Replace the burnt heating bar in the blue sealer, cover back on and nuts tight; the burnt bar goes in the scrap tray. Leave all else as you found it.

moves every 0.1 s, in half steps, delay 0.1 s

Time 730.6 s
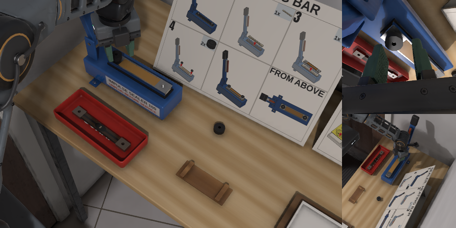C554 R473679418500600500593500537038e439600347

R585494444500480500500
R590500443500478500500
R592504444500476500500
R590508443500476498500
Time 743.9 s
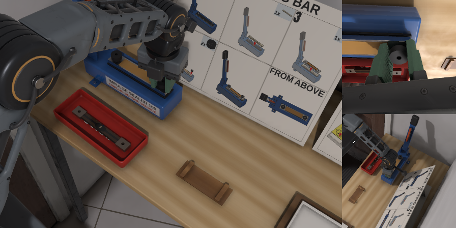C554 R497684400501600500587500450024e449599339

R500502500501616502500
R500502500501614502500
R500502500500614500500
R500502500500616500500
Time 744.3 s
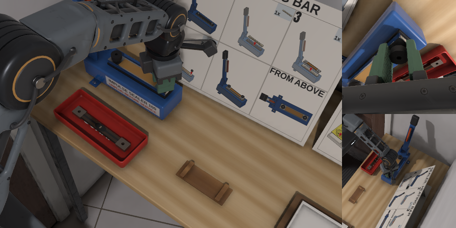C554 R497684400500600500521500402024e449599339

R500502500502616500500
R500502500502614500500
R500502500502614500500
R500502500502608500500
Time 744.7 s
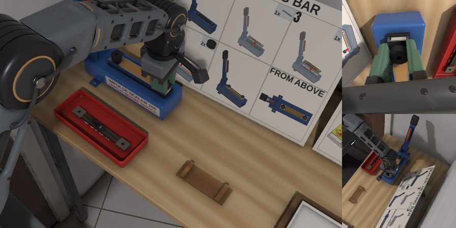C554 R497684400500600500441500419024e449599339

R500502500500570500500
hold
hold
hold
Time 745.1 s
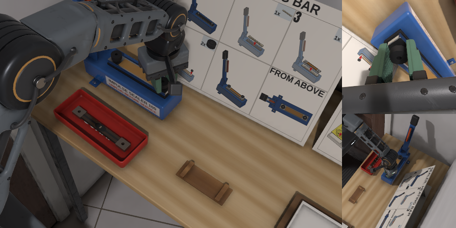C554 R497684400500600499409500459024e449599339

R500502500500502500515
R500502500500496500507
R500502500500456500500
R500502500500410500500
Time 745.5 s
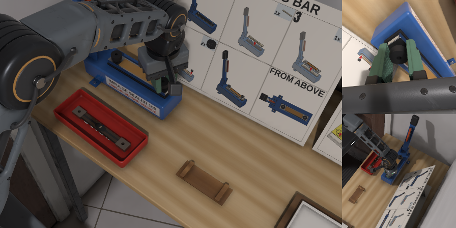C554 R497684400500600500410500456024e449599339

R500500500500388500500
R500498500500384500500
R500498500500386500500
R500500500500386500500
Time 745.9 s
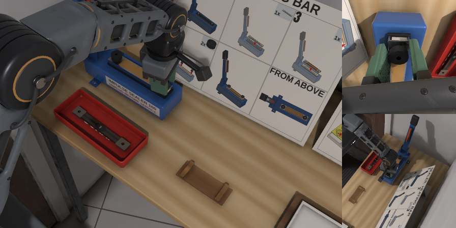C554 R497684400500600500469500405031e449599339

R500500500500386500500
R500500500500384500500
R500500500500384498500
R500500500500386498500
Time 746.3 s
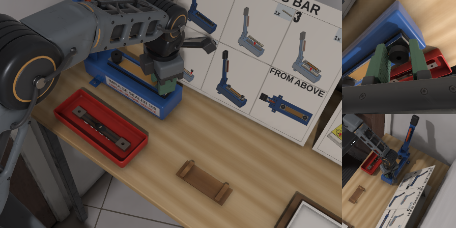C554 R497684400500600500550500414031e449599339

R500500500498386500500
R502500500498386500500
R500500500500384500500
R500500500500386500500
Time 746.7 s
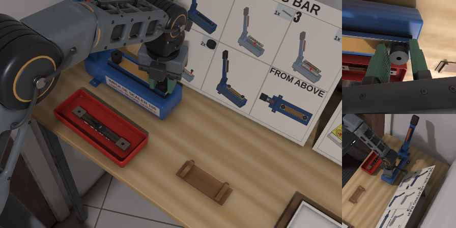C554 R498684400500600500598500479031e449599339

R500500500500386500500
R500500500500384500500
R500500500500384498500
R500500500500386498500
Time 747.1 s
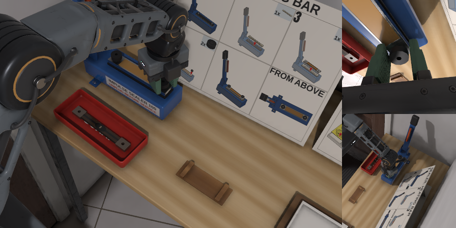C554 R497684400500600500581500559031e449599339

R500500500500386500500
R500498500500386500500
R500500498500386500500
R500500500500392498488
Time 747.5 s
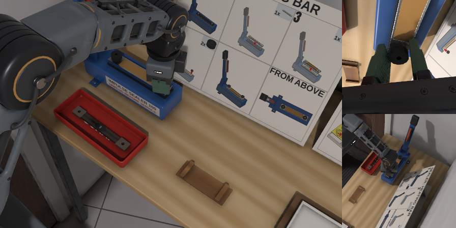C554 R497684400500600500511500599031e449599339

R500500500500428498500
R500500500500478500500
R500500500500540500500
R500500500500588500500
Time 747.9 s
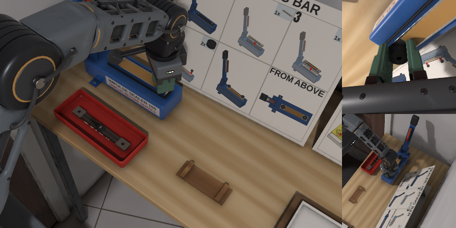C554 R497684400500600500474500596024e449599339

R500500500500610500500
R500500500500616502500
R500500500500616502500
R500500500500616500500
